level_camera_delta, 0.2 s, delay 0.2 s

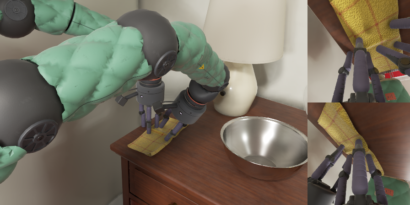R 52 497 756, -41 86 30, 70 50 -50, 40. L -6 505 796, -1 100 0, 82 1 -58, 33. Camera 1413, 1 47 88, 100 -1 0

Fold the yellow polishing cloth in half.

R501508497499499500476 L503507496500500501484
